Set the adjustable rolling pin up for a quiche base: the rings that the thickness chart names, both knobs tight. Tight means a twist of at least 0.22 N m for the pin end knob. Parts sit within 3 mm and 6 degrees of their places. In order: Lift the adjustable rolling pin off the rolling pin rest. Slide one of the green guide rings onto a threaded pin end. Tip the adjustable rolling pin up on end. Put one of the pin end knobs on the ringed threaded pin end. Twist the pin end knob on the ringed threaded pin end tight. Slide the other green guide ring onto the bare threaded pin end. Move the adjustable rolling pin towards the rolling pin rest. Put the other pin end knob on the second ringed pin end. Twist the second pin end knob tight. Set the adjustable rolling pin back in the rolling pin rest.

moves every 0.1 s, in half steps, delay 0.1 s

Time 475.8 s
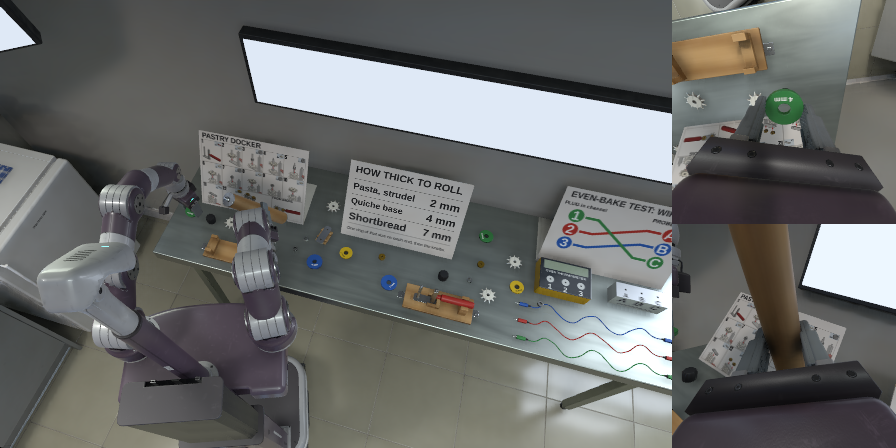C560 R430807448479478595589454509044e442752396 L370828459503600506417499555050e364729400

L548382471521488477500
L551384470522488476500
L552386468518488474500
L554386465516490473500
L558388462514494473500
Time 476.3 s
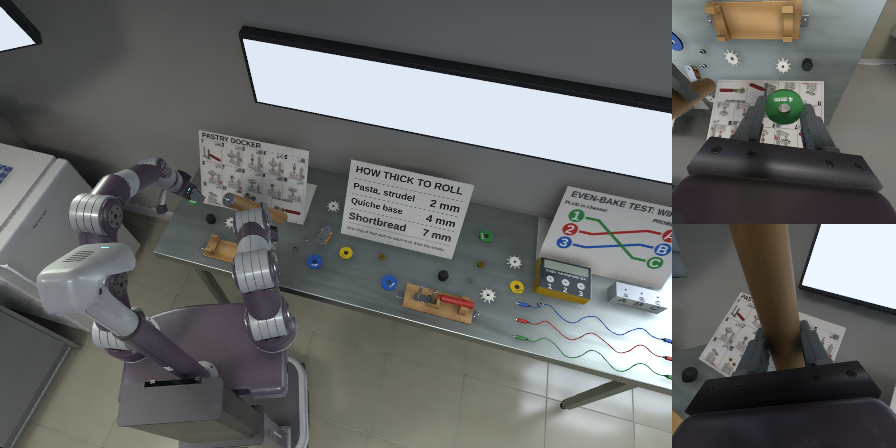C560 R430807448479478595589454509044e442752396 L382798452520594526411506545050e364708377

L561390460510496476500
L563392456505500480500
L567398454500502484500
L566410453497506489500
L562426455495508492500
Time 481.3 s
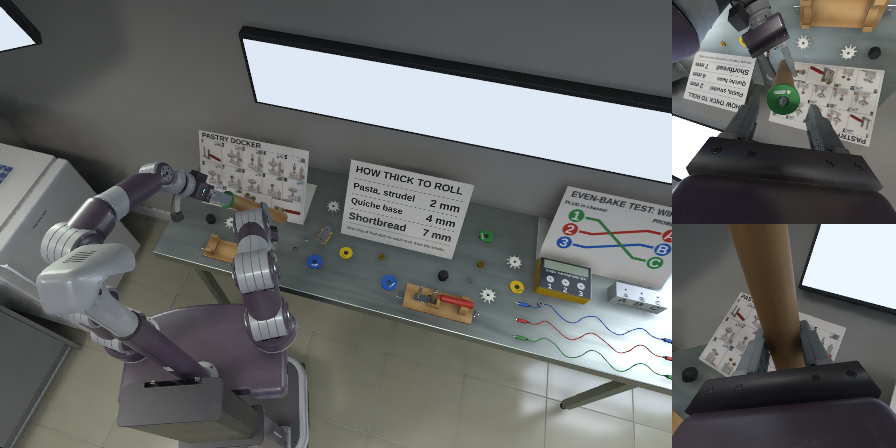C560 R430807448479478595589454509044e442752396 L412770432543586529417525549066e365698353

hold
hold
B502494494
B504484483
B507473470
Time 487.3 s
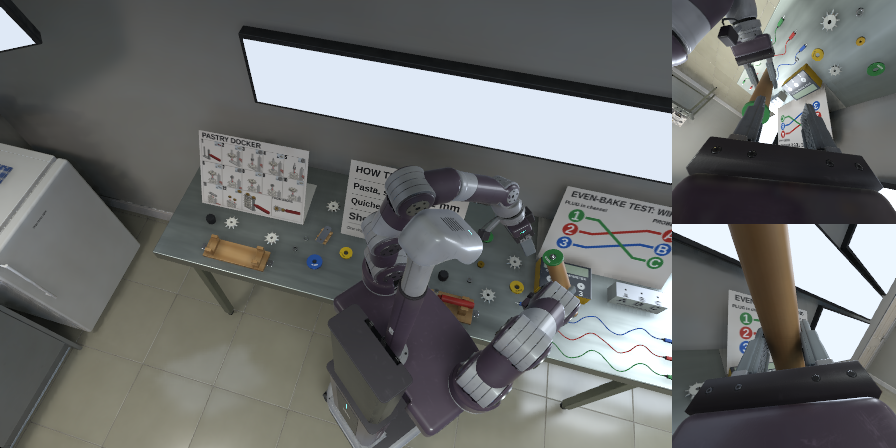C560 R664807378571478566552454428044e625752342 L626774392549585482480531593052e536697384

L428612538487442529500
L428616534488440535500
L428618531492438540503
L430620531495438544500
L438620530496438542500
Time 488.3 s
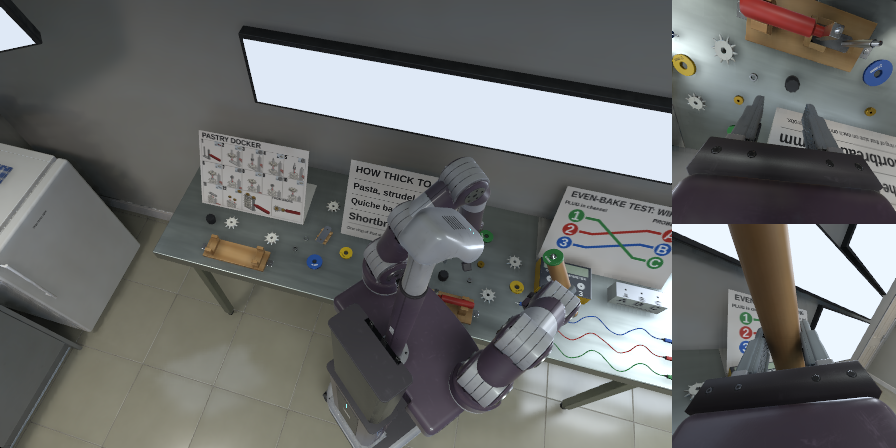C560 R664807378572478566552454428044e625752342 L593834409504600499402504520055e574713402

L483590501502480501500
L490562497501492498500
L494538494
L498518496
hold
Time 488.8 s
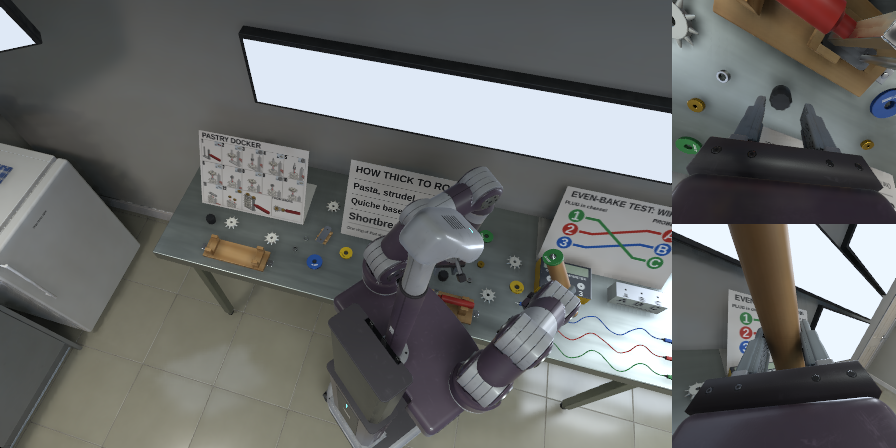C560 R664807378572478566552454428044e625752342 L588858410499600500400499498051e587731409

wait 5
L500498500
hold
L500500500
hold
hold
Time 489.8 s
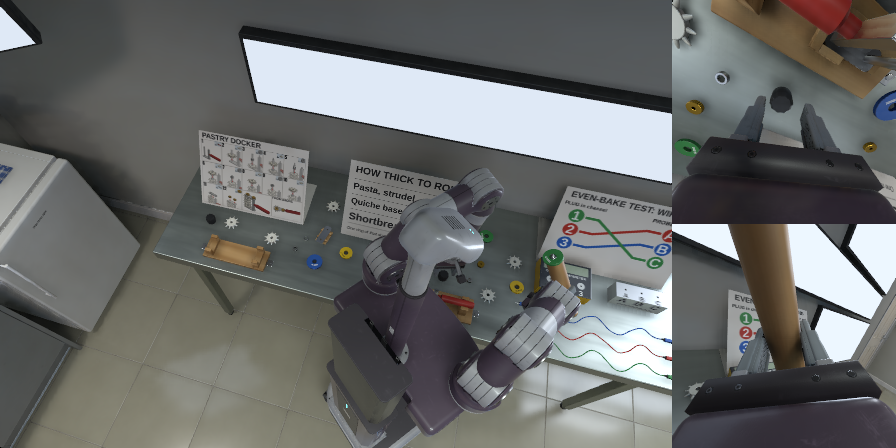C560 R664807378572478566552454428044e625752342 L589859410500600500400500498051e587732410

L503510499
L505522499
L505532499
L503536499
L500528500
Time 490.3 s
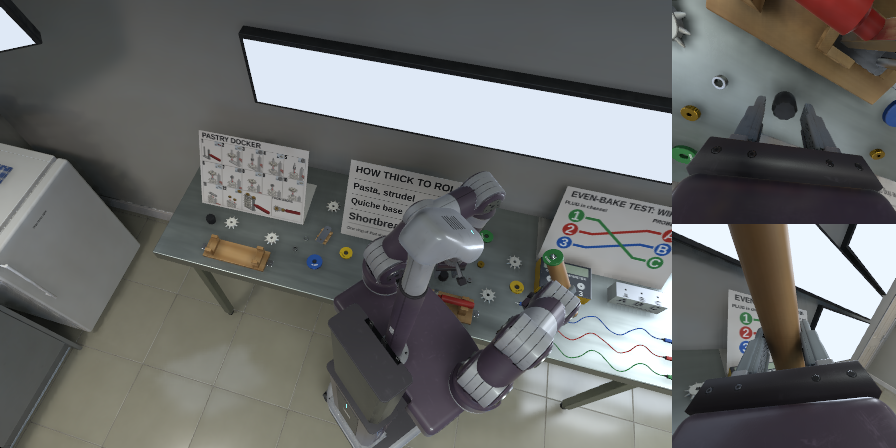C560 R664807378572478566552454428044e625752342 L590864410500600500400500498051e590736410

L498516499
L497506498
L498500499501498498460
L498498499500498500460
L498498499500500500460
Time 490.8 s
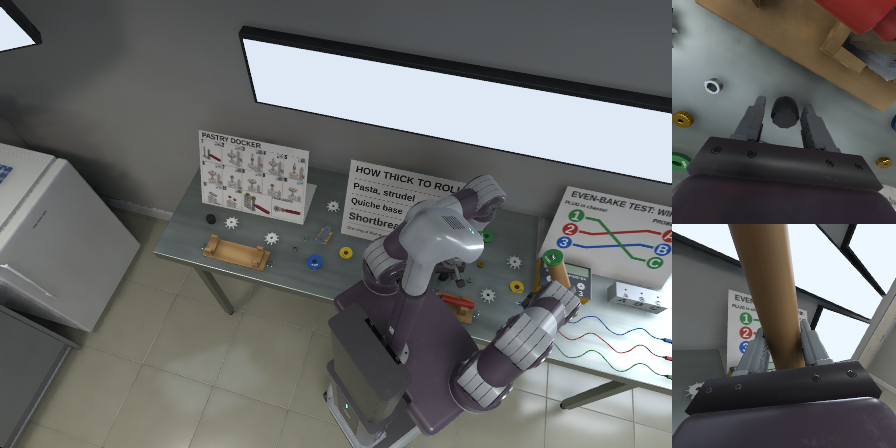C560 R664807378571478566552454428044e625752342 L590868410500600500400500498051e592741411

L498500499500500500490
L498496499500500500490
L498476499500500500490
L499450497
L502416497500490500500
L506392494500476500500
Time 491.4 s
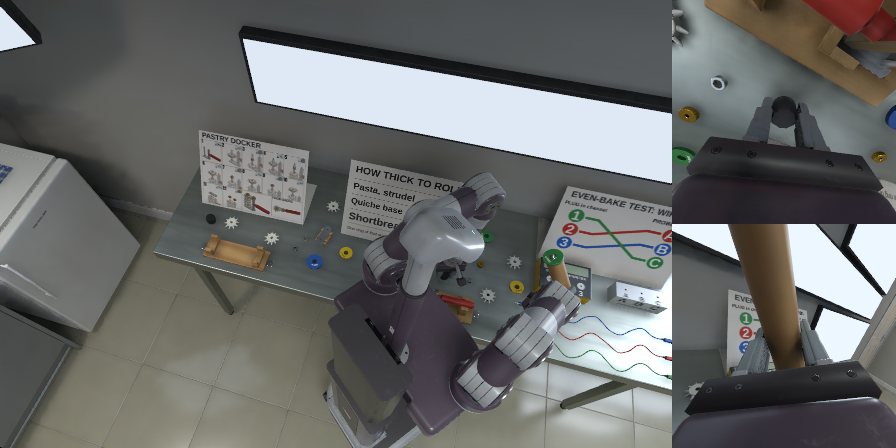C560 R664807378571478566552454428044e625752342 L590863410500600500400500498034e590736410

L512382491498466499500
L519384488498458496500
L528386484496452491500
L535384481494448483500
L542384481487444476500
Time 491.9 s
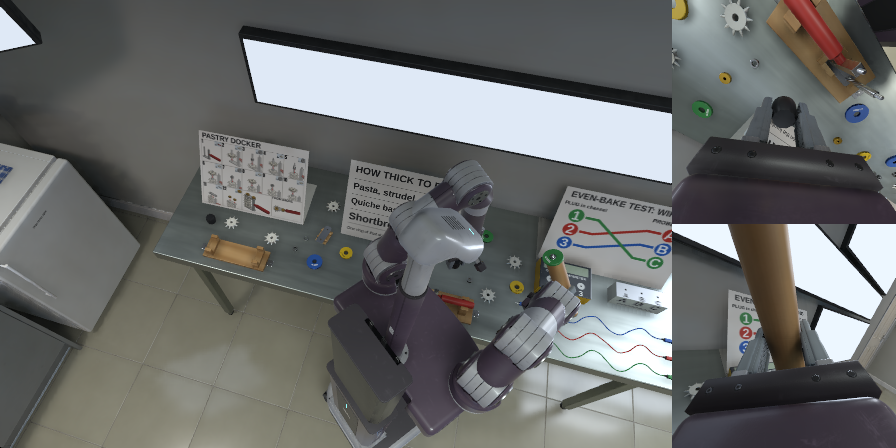C560 R664807378571478566552454428044e625752342 L595834408504600500406504467034e572711400

L546382478483442471500
L551382477477440468500
L553382474472440469500
L554384472466442470500
L555384470463446476500
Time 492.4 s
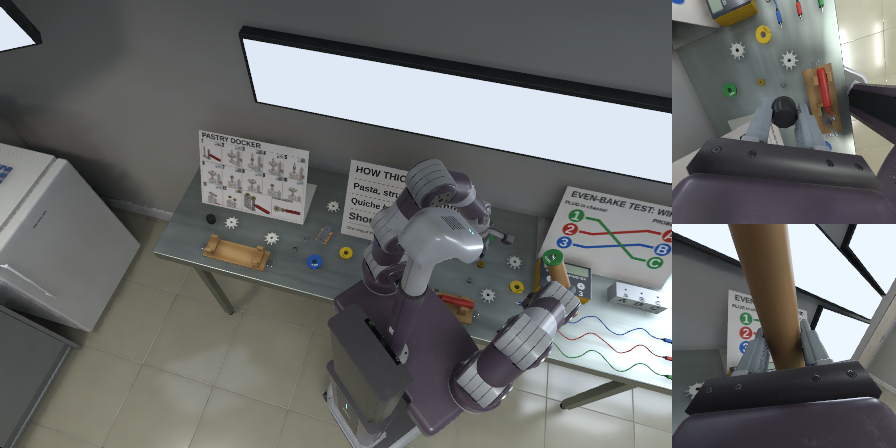C560 R664807378571478566552454428044e625752342 L607805403531595494438515423034e547697389

L554388469462448482500
L555392467462452489500
L558394462464456497500
L562398458467462504500
L568418457474470508500
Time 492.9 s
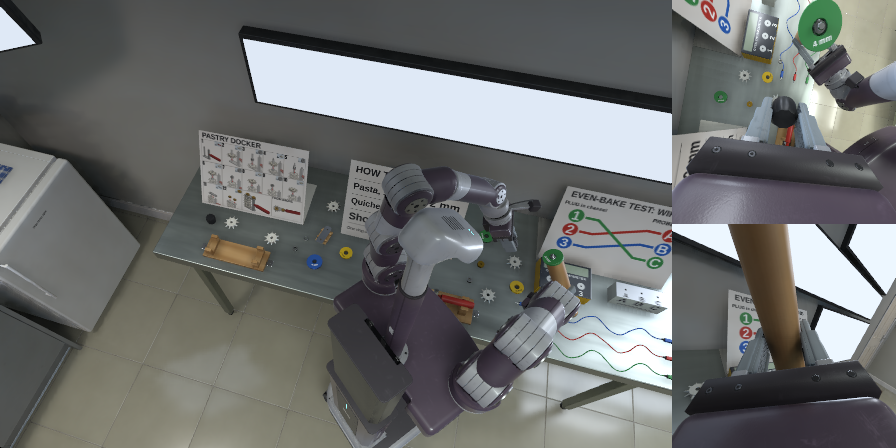C560 R664807378572478566552454428044e625752342 L620779396548586485476496403034e536694384

L569444460480478507500
L560478466486486503500
L546504474490494501500
L526516483
L511512493
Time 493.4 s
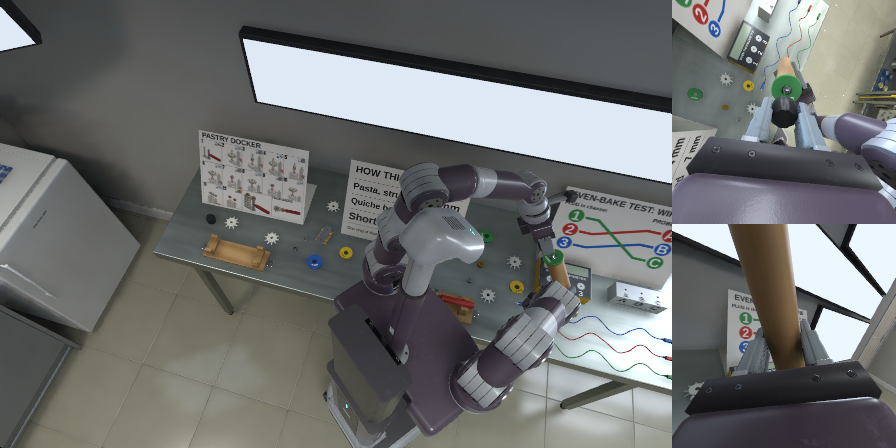C560 R664807378572478566552455428044e625752342 L637766387547586479498477403034e545695386

L502504497
hold
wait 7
L496498500
hold
hold
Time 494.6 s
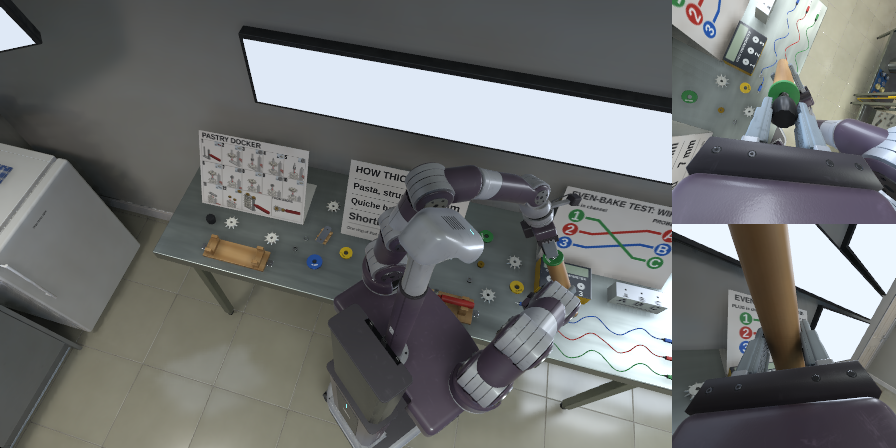C560 R664807378572478566552454428044e625752342 L639768386547585478498476403034e547696386

L497498498
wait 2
L504504498
L512512496
L512512496
L507508497
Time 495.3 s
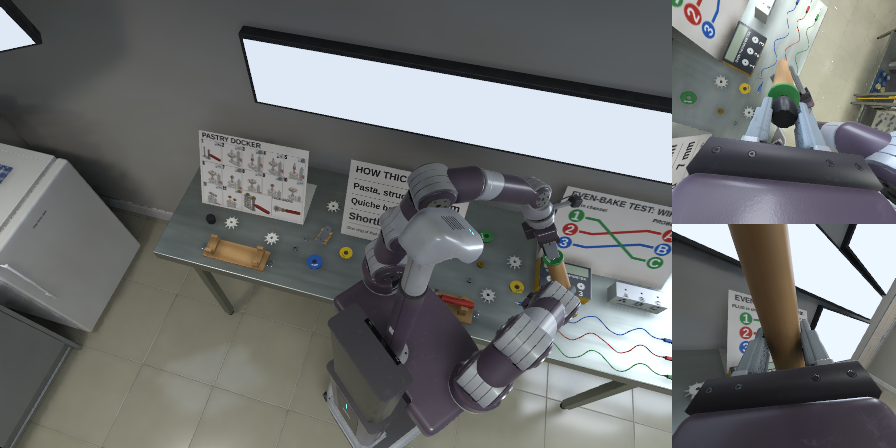C560 R664807378572478566552454428044e625752342 L641769385547586478498476403034e549696386

L501504498
L497504498
L497504498
L497504498
L498502499
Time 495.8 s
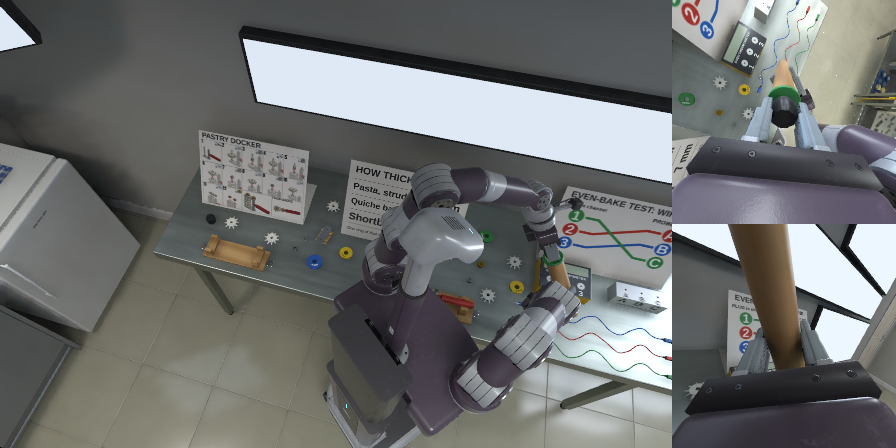C560 R664807378571478566552454428044e625752342 L641771385547585478498476403034e551697386

L500502500
hold
hold
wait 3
L498500499522540490500
L499502497546582478500
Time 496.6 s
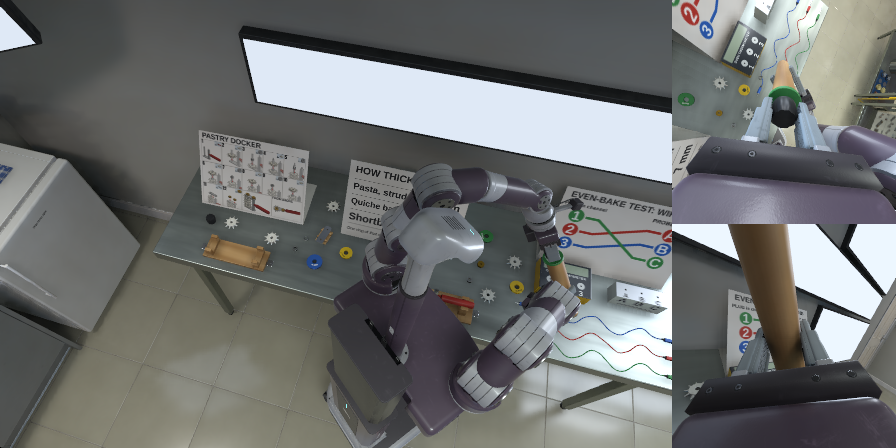C560 R664807378572478566552454428044e625752342 L642772385547585478498476403034e551697386

L499502497556602473500
L498500496554602472500
L499500497553602474500
L498500499556602473500
L498500499556602473500
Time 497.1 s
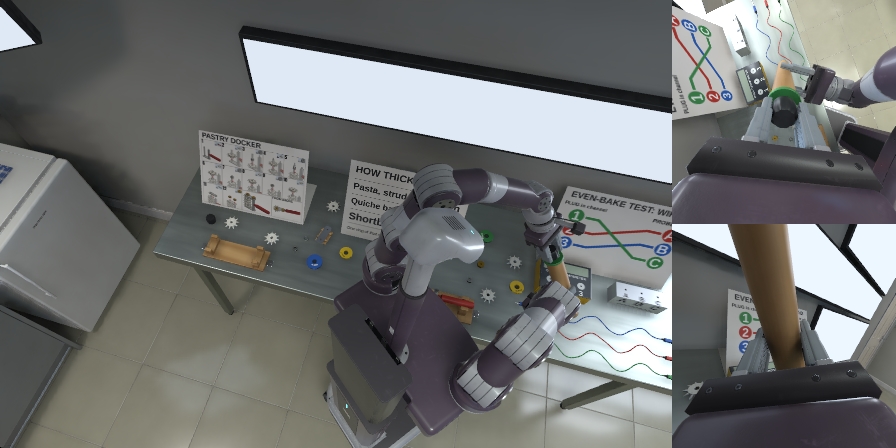C560 R664808378572478566552454428044e625752342 L642772385547586478426524438034e552697386

L498500499554602472500
L498500499554602472500
L498500499556602473500
L498500499556602473500
L498500499554602472500
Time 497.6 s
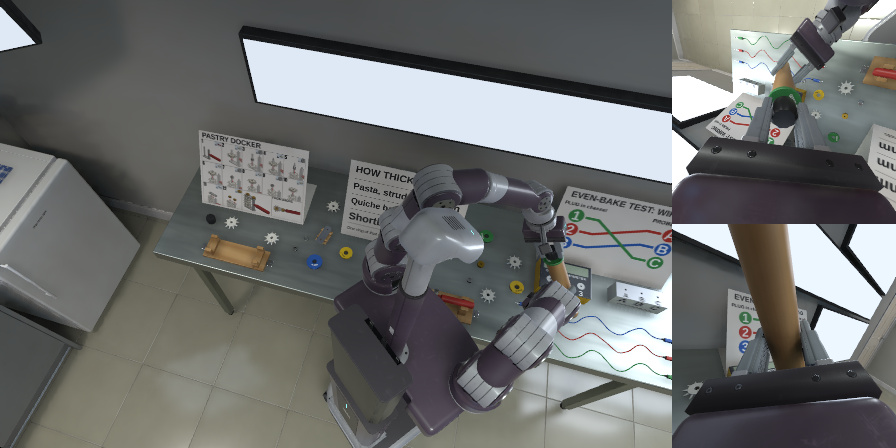C560 R664807378572478566552454428044e625752342 L642772385546586478418551527034e552697386

L498500499554602472500
L498500499554602472500
L498500499554602472500
L499500497554602472500
L499500497554602472500
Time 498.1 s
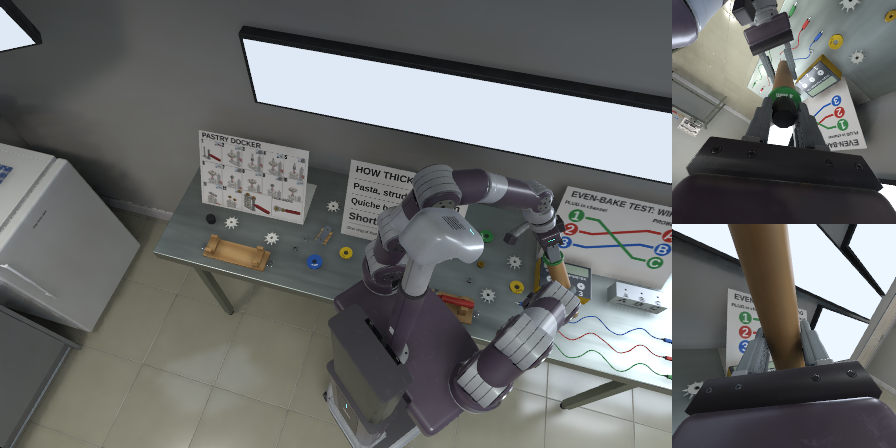C560 R664807378572478566552454428044e625752342 L642772385546586478491529595034e551698386

L499500497554602472500
L498498499554602472500
L498498499554602472500
L498500499556604473500
L497500498556604473500
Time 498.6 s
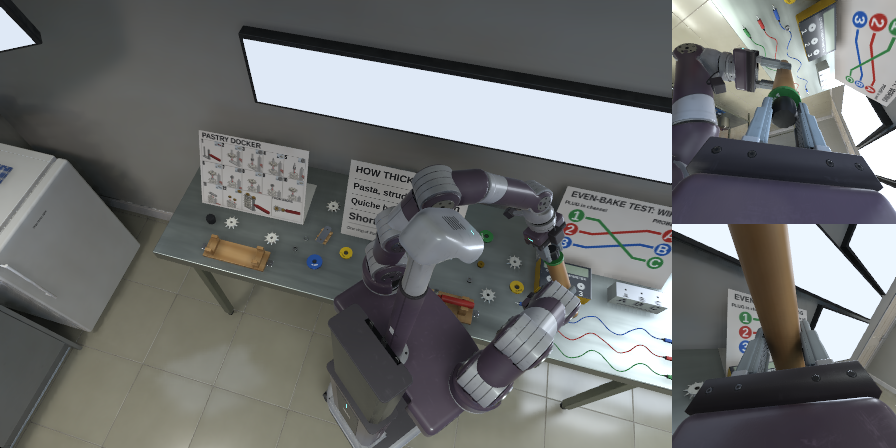C560 R664807378572478566552454428044e625752342 L642772385547586478578472556034e551698386

L497500498556602473500
L497500498554602472500
L499500497554602472500
L499498497547588477514
L498498499510518495511
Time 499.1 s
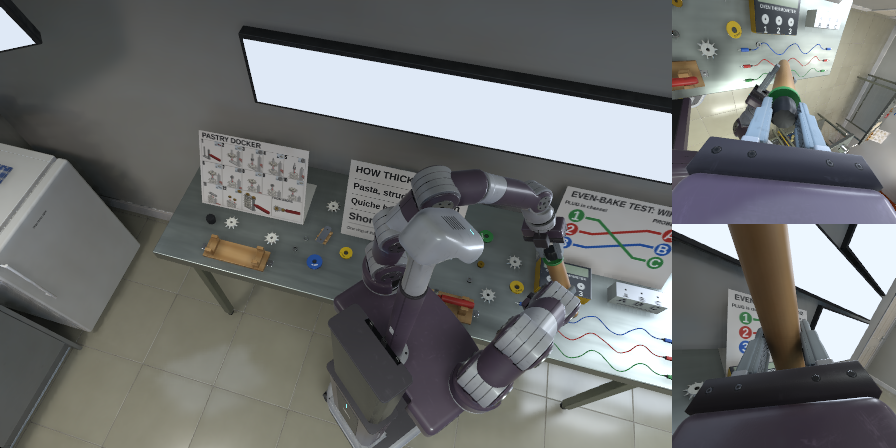C560 R664807378572478566552454428044e625752342 L642773385547586478578448466034e551699386

L498498499468442514500
L497498501446402524500
L496496500441394528500
L496496500443394529500
L497496498443394529500
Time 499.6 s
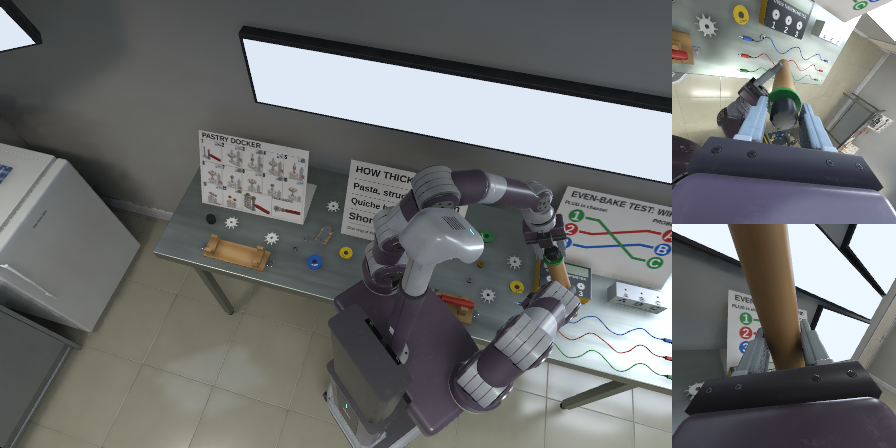C560 R664807378571478566552454428044e625752342 L642772385547585478588452501045e551698386

L497498498441394528500
L497498498441394528500
L496498500443394529500
L497498501443394529500
L498498499441394528500
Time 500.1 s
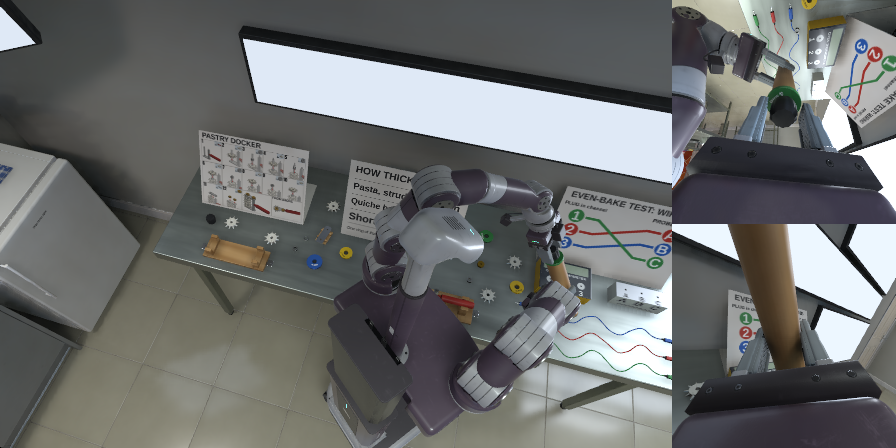C560 R664807378571478566552454428044e625752342 L642772385547586478547497588045e551698386

L498498499441392528500
L498498499441392528500
L497498498441394528500
L497498498441394528500
L497498501443394529500
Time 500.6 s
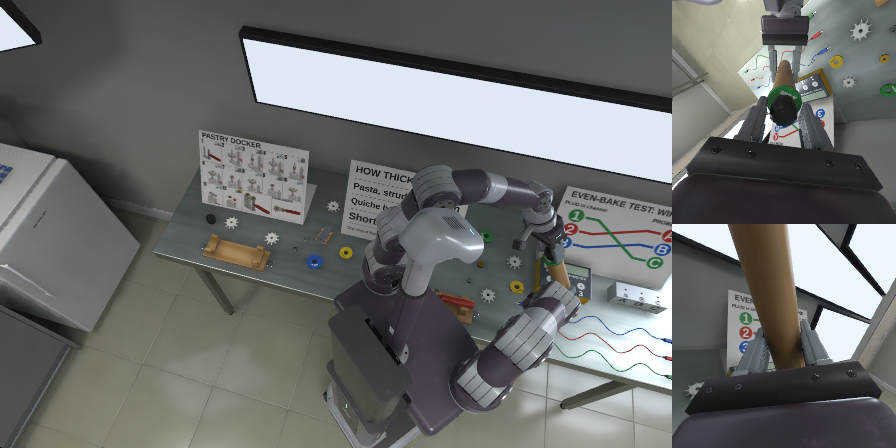C560 R664807378571478566552454428044e625752342 L642772385547586478453545576045e551698386

L497498501443394529500
L498498499442394526500
L497498498442394526500
L497498498441394528500
L497498498443394529500
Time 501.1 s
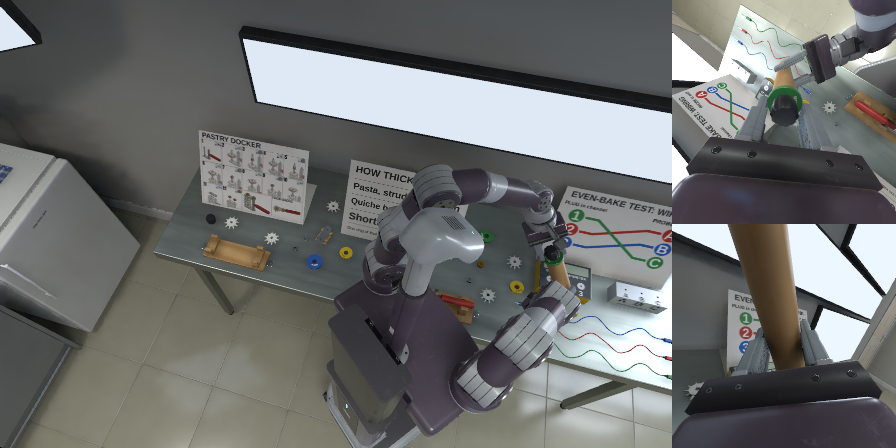C560 R664807378571478566552454428044e625752342 L642772385547586478412542478045e551697386

L498498499443394529500
L498498499444394527500
L496498500442392526500
L497498498441392528500
L498498499445400525500
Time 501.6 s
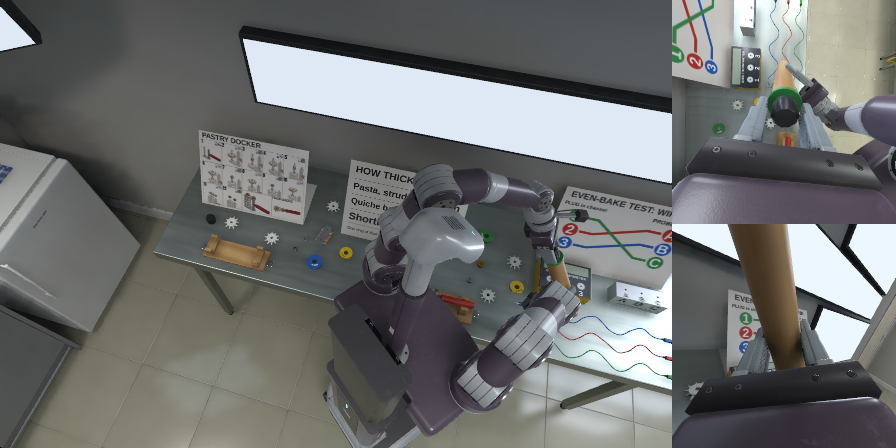C560 R664807378571478566552454428044e625752342 L642772385547586478471491405045e551697386

L498498499466436517500
hold
hold
hold
L496498500523542488460
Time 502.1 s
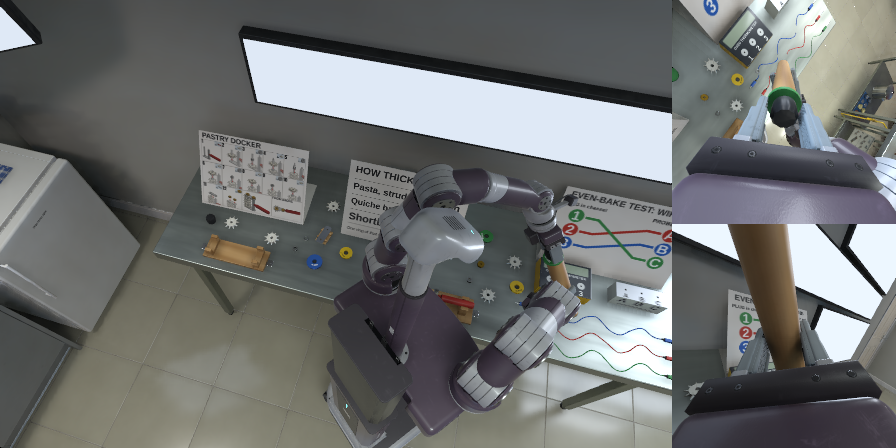C560 R664807378571478566552454428044e625752342 L642772385547586478520466408045e552697386

L496498500547586477460
L497498498557606471460
L498498499557606471490
L498500499557606471490
L498500499557606471490
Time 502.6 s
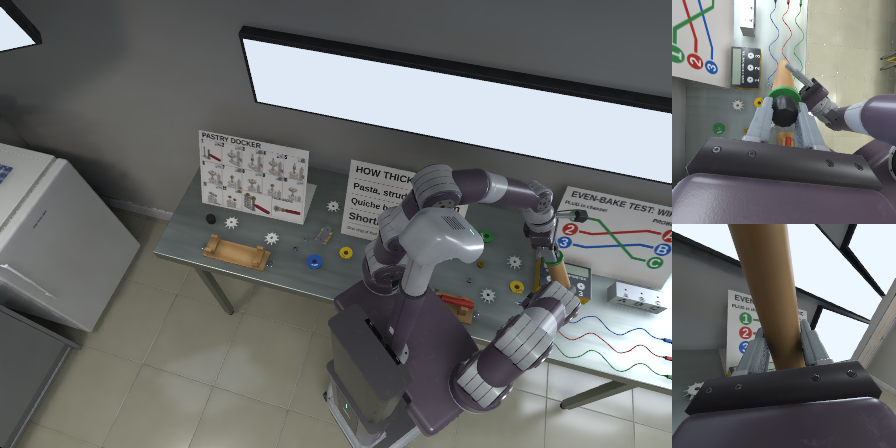C560 R664807378572477566552454428044e625752342 L642772385547586478452503412033e551697386

L497498498557606471500
L497498498557608471500
L498498499557608471500
L498498499557608471500
L498498499557606471500
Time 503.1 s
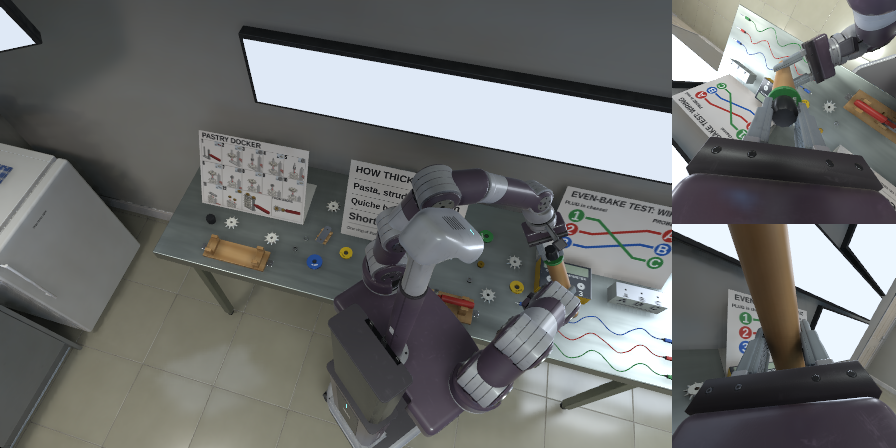C560 R664807378572478566552454428044e625752342 L642772385546586478412547500033e551698386

L498498499557606471500
L498498499557608471500
L498498499557608471500
L497498498557606471500
L497498498557606471500
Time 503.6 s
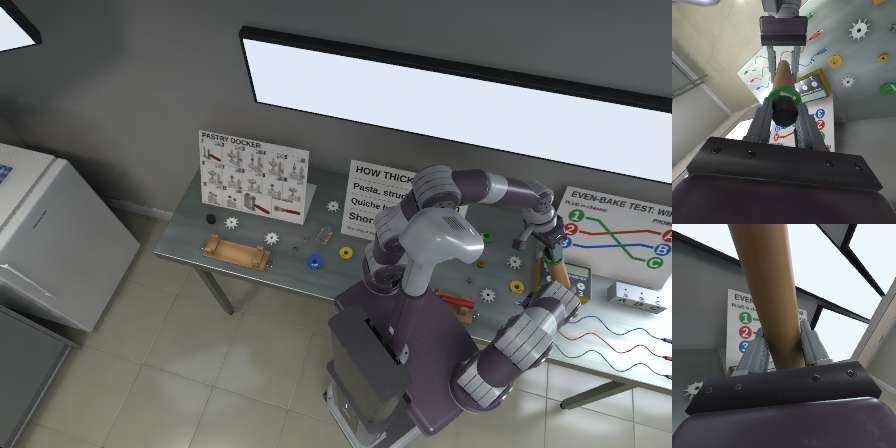C560 R664807378572478566552454428044e625752342 L642772385546586478471538588033e551698386

L497498498557608471500
L497498498557608471500
L497498498557608471500
L497498498557606471500
L497498498557606471500
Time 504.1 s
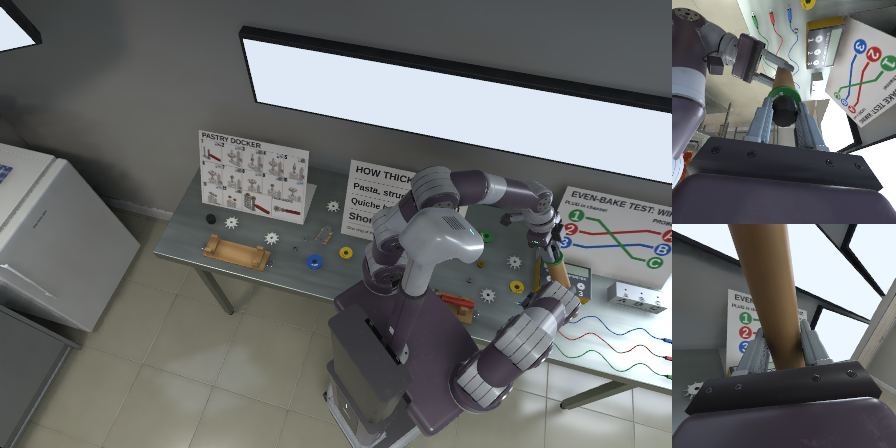C560 R664807378572478566552454428044e625752342 L642772385547586479555490583033e551699386

L498498496556608473500
L499498497556608473500
L498500499557608471500
L497500498557608471500
L497498498549592476514
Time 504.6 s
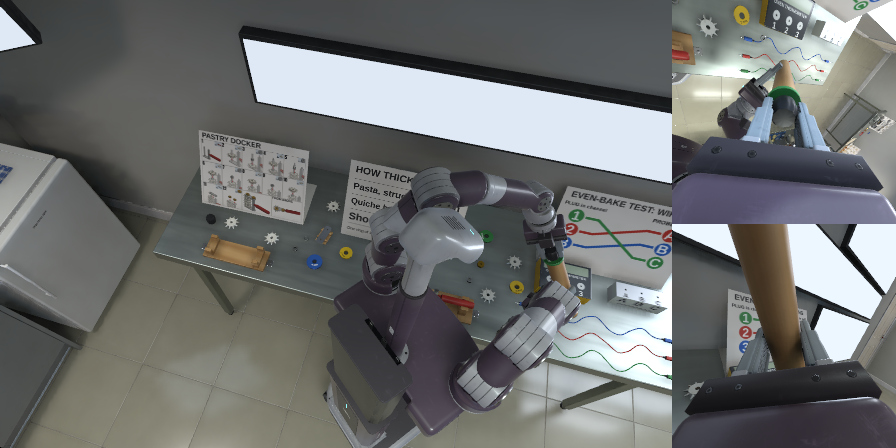C560 R664807378572478566552454428044e625752342 L642772385547586478583449478033e551700386

R497496501502500501500 L497498498510522495513
R498496499 L498498499468444514500
L497498501445402525500
L498498499441392528500
L497498498443392529500
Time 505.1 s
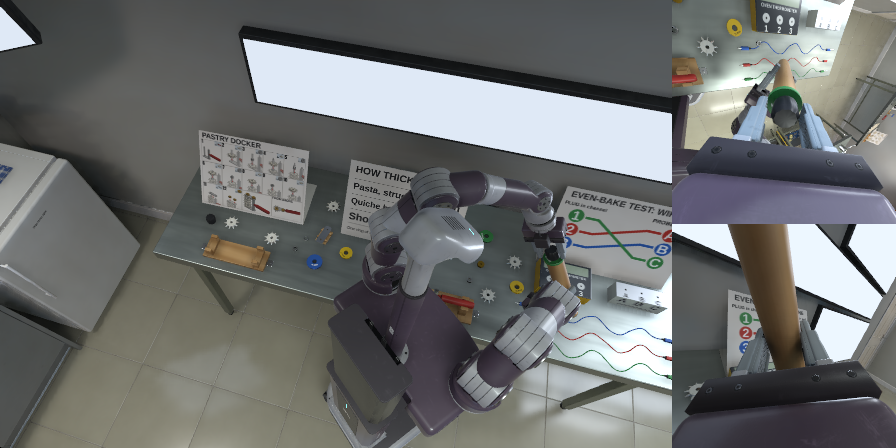C560 R664807378572478566552455428044e625752342 L642772385547585478583449479046e551700386

L496498500443394529500
L496498500441394528500
L498498499441394528500
L498498499443394529500
L498498499443394529500
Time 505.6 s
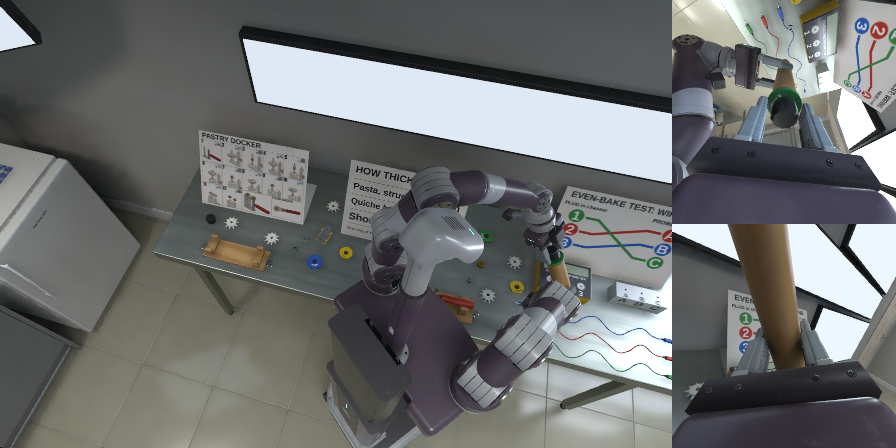C560 R664807378572478566552455428044e625752342 L642772385547586478562486577046e551699386

L498498499442394526500
L498498499442394526500
L496498500441394528500
L496498500441394528500
L497498498441394528500
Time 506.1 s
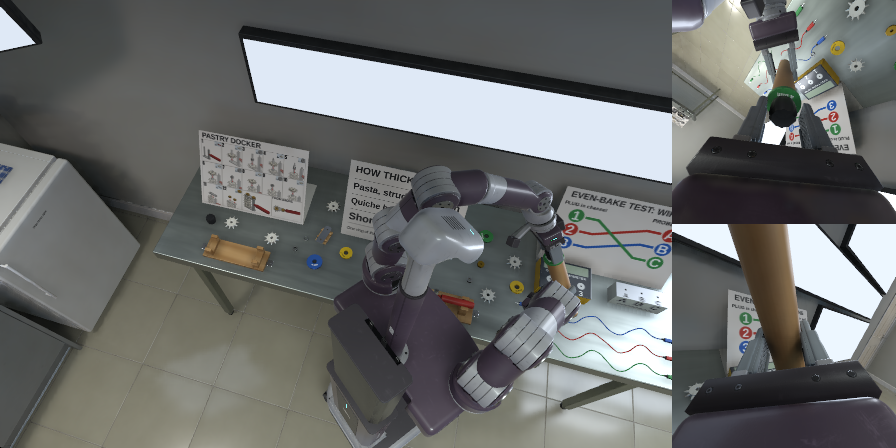C560 R664807378572478566552455428044e625752342 L642772385547586478471538588046e551698386

L497498498443394529500
L497498498443394529500
L498500499441394528500
L498498499442394526500
L497498501442394526500
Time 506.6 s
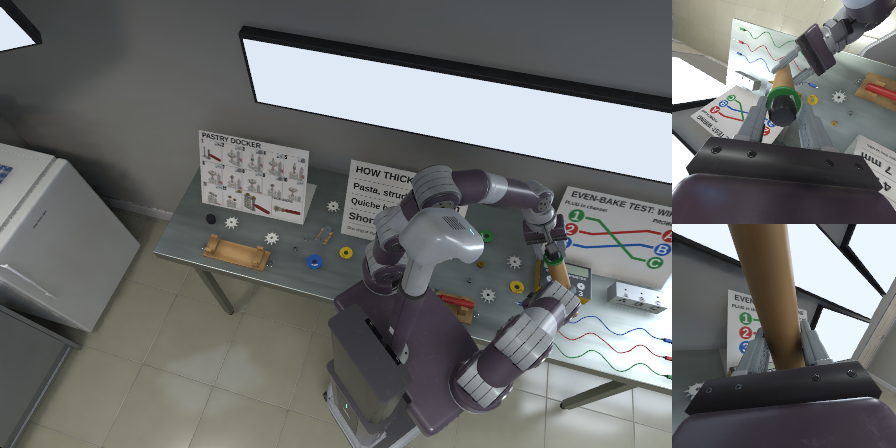C560 R664807378572478566552455428044e625752342 L642772385546586478412547499046e551698386

L496496500441394528500
L496496500441392528500
L498498499443394529500
L498500499443394529500
L498500499441394528500
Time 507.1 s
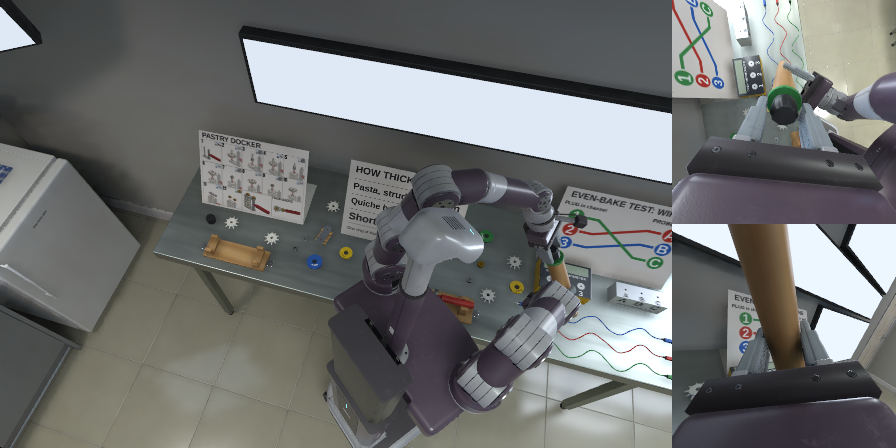C560 R664807378572478566552455428044e625752342 L642772385547586478453503412046e551698386

L497498498448400525500
L497498498466436517500
L497498498487474506500
hold
hold
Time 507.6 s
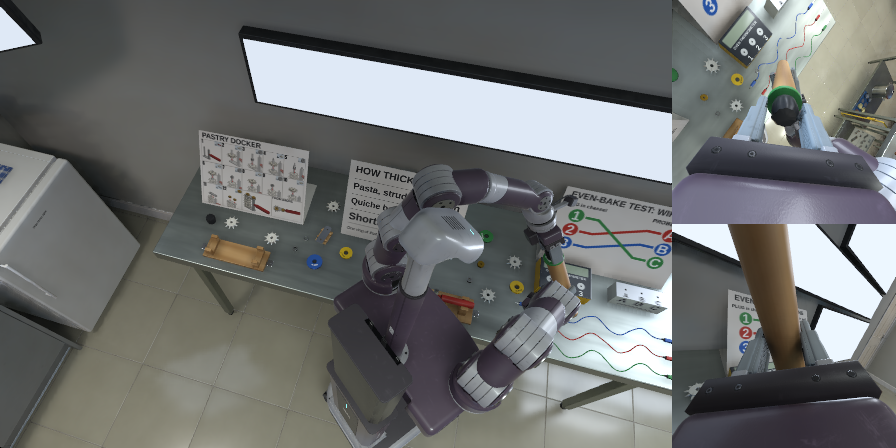C560 R664807378572478566552455428044e625752342 L642772385547586478520465408046e551698386

L498498499523544488460
L498498499547586477460
L497498498559606472463
L497498498559608472500
L498498499557608471500
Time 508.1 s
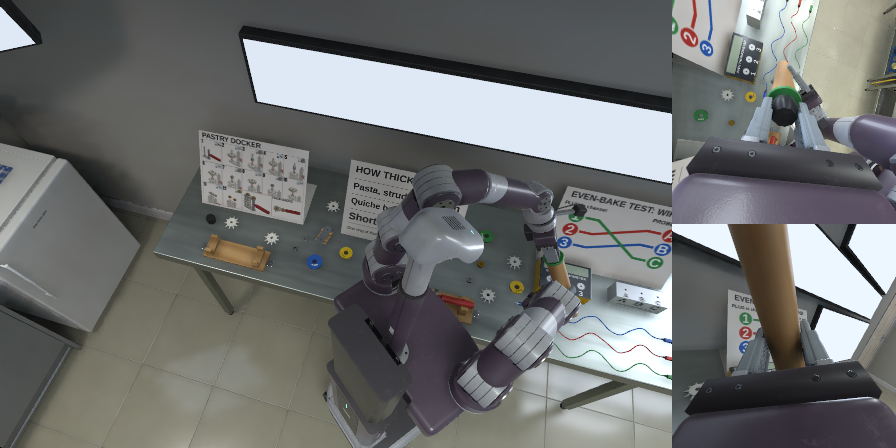C560 R664807378572477566552455428044e625752342 L642772385547586478470492405034e551698386

L497498501557606471500
L497498501557606471500
L498498499557606471500
L498498499558606469500
L498498499558606469500
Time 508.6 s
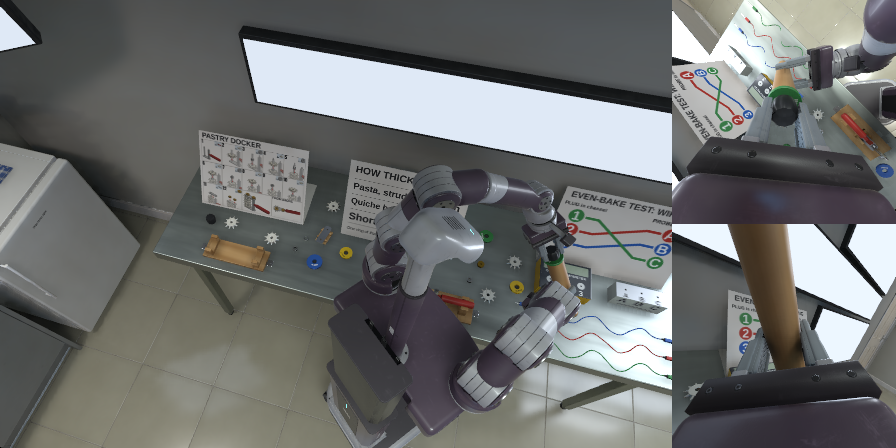C560 R664807378571477566552455428044e625752342 L642772385546586478413538468034e552698386

L498498499558608469500
L498498499558608469500
L498498499557606471500
R497498501501500503500 L497498498557606471500
L497498498557608471500
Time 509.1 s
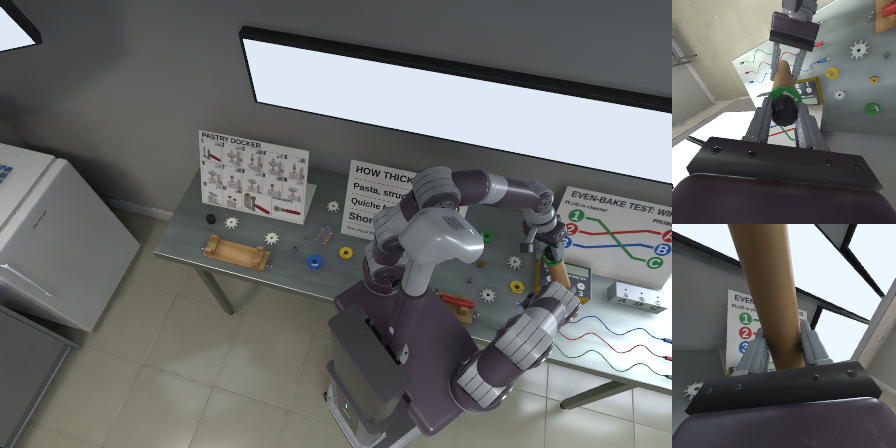C560 R664807378571477566552454428044e625752342 L642773385546586478453544576034e551699386

R498496499 L497498498555608470500e502498501
L497498498555606470500e502496501
L497498498557606471500
L497500498559608472500
L498500499559608472500
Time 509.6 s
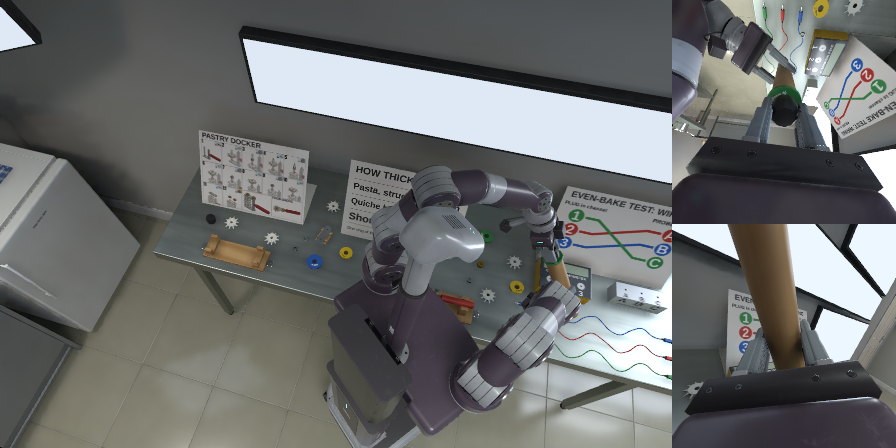C560 R664807378571478566552454428044e625752342 L642772385547586478547496588034e551698386

L498500499557606471500
L497498501557606471500
L496500500559606472500
L497500498559606472500
L498500499559606472500
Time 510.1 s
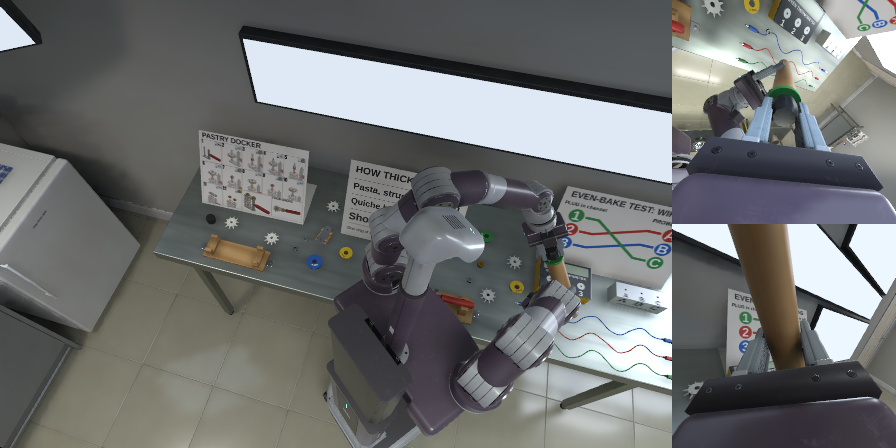C560 R664807378572478566552454428044e625752342 L642773385547586478588452500034e551699386

L498500499550592474515
L497498501511522493511
L497498501471444513500
L498496499448402525500
L498496499441392528500
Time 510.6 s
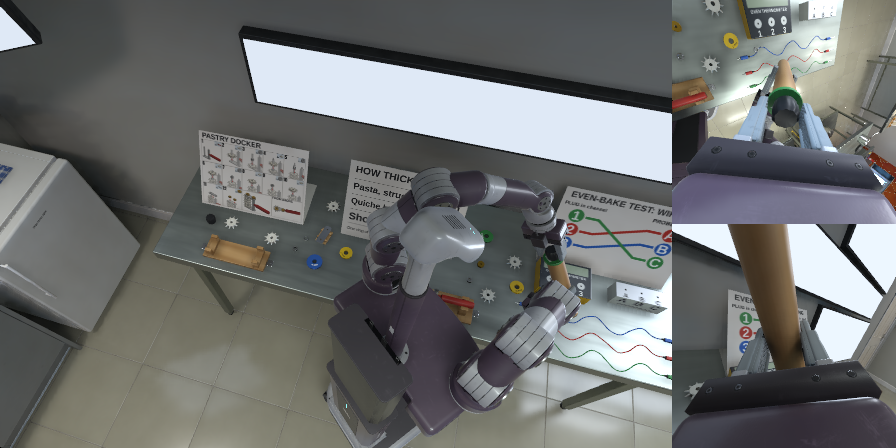C560 R664807378572478566553455428044e625752342 L642773385547586478575448458045e551700386

L497498498441392528500
L497498498443394529500
L498498499443394529500
R498498499501500498500 L498498499441394528500
L497500498441394528500
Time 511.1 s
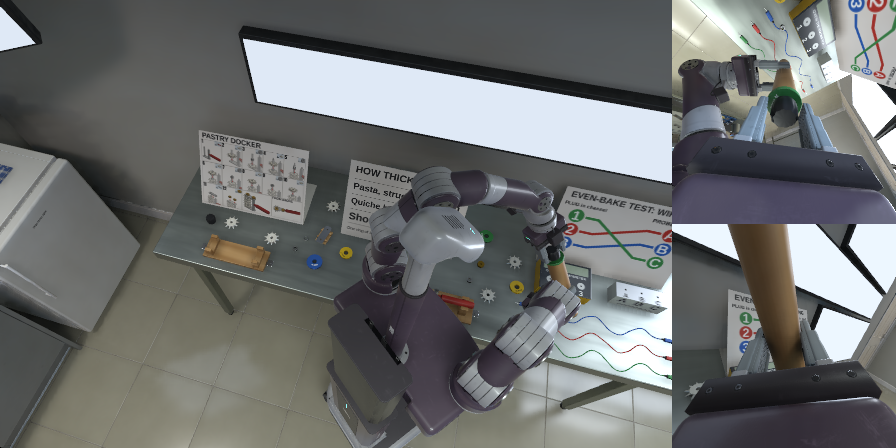C560 R664807378572478566553455428044e625752342 L642772385547586478575475561045e551699386

L496498500441394528500
L498498499443394529500
L498498499443394529500
L497500498441394528500
L497498498442392526500
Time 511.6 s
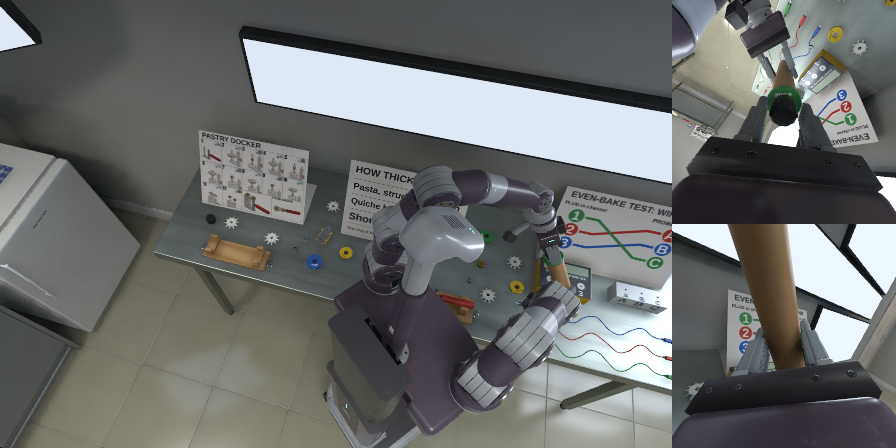C560 R664807378572477566552455428044e625752342 L643773385546586478490530595045e552698386

L496498500443394529500
L496498500441394528500
L498498499442394526500
L498498499442394526500
L497498498441394528500
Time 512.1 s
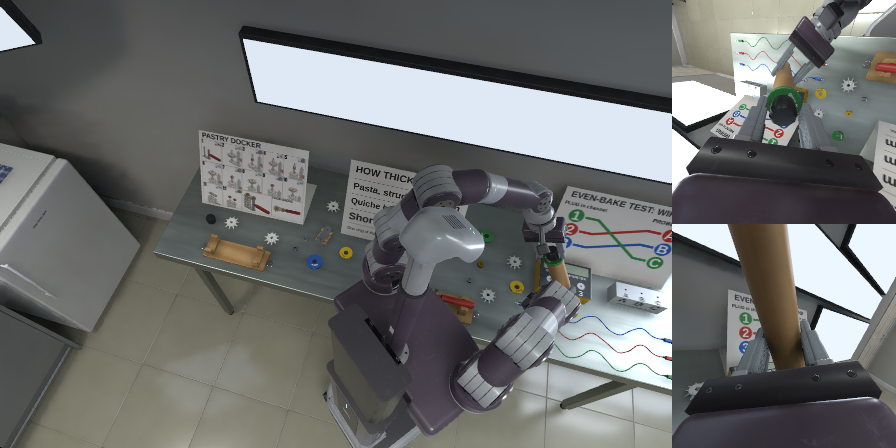C560 R664807378572477566552455428044e625752342 L642773385547586478417551521045e552698386

L496498500441394528500
L496498500443394529500
L498498499443394529500
L498498499441394528500
L498498499441392528500
